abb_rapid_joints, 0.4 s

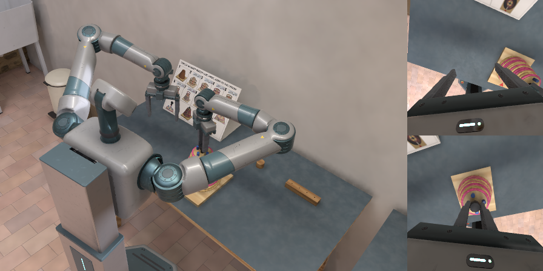R joints 102 37 -89 129 -78 90 -58, 448 -134 217, 0 0 -100, -50 -87 0, 30. L joints 119 32 -107 120 -69 77 104, 484 114 248, 0 0 -100, 36 -93 0, 120. Torso joints 679. Base. Camera -625 -791 1410, 64 39 -67, 55 -83 4
T_ROB_R: MoveAbsJ [101.9,36.9,-89.3,129.0,-77.7,90.2,-58.0], vmax, fine, tool0;
T_ROB_R: g_MoveTo 29.8;
T_ROB_L: MoveAbsJ [119.0,31.8,-106.9,120.5,-69.0,77.5,104.0], vmax, fine, tool0;
T_ROB_L: g_MoveTo 119.5;
Set_torso [679.1];
Set_base [0.0,0.0,0.0];

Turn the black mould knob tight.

T_ROB_R: MoveAbsJ [105.6,36.8,-93.9,128.8,-76.8,86.5,3.3], vmax, fine, tool0;
T_ROB_R: g_MoveTo 0.0;
T_ROB_L: MoveAbsJ [118.9,31.8,-106.9,120.4,-69.1,77.4,103.9], vmax, fine, tool0;
